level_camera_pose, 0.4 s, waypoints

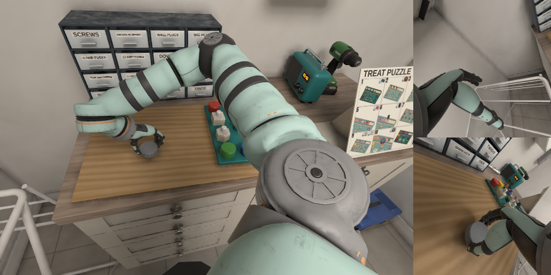R -147 451 383, 0 100 0, 79 0 61, 47, tips 13 10 105, 20 69 105, 5 70 105. L -468 122 31, 0 100 0, 78 0 -62, 81, tips 13 10 103, 18 -89 104, 3 -90 105. Base. Head -52 42. Camera 490, 6 71 70, 100 -8 0
R463613346500600500579500561047t500500500i500500500m500500500 L383530258500600500578500438081t500500500i500500500m500500500 B500500500 E500500

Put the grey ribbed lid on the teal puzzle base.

R480604358500600500579500561032t501516498i500490499m500491499 E501500
